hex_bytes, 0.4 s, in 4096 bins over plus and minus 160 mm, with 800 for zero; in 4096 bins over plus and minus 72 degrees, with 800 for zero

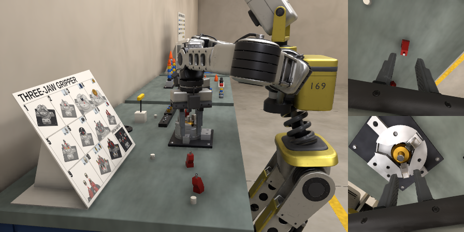R 71 293 1178, -1 100 0, -78 -1 62, 28. L 47 288 899, 0 100 0, 99 0 17, 36. Base. Camera 1257, 0 26 97, 100 0 0

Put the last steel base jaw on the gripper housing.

98BA246BA8028B1822BEE800800800800800800AC5800800800
